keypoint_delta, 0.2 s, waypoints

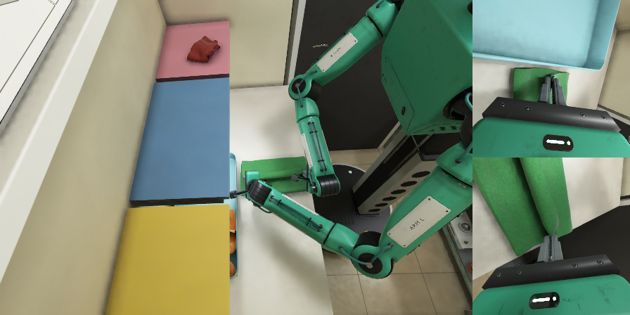R 223 973 468, -12 78 61, 3 -61 79, 3. L -35 973 449, -29 74 61, 3 -63 78, 6. Base. Camera 1027, -7 86 50, 100 8 0

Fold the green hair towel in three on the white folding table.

R499497497500499501500505494 L499498495501497504500503497 B500500500
